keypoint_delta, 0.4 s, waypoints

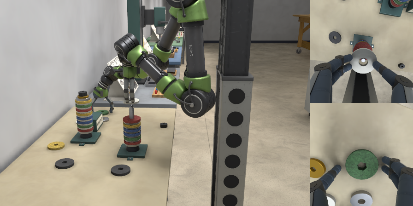R -323 614 1863, 0 100 0, 96 0 29, 93, tips 0 -56 145, 12 54 147, -12 54 147. L -105 376 1322, 0 100 0, 4 0 100, 46, tips 0 35 145, 12 -28 147, -12 -29 146. Base. Camera 631, 0 29 96, 100 1 0

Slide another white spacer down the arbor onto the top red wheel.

R500500500496500499504500501t500500500i500500500m500500500 L501523499498500486500499515t500488498i500512497m500505499 B500500500
